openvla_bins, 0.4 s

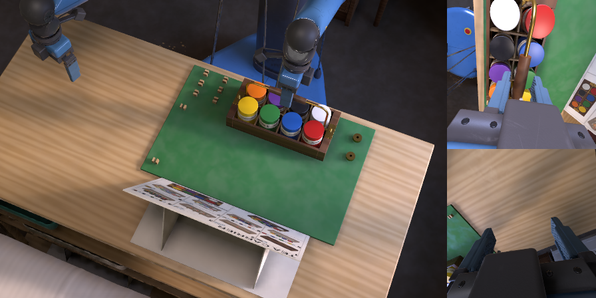R -409 -213 1633, 0 43 90, -76 -59 28, 94. L 167 -136 1668, -6 55 83, -39 76 -52, 36. Base. Camera 1614, 0 -43 -90

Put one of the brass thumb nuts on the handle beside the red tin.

128 128 128 128 128 128 255 170 139 96 132 124 130 97 128 128 128
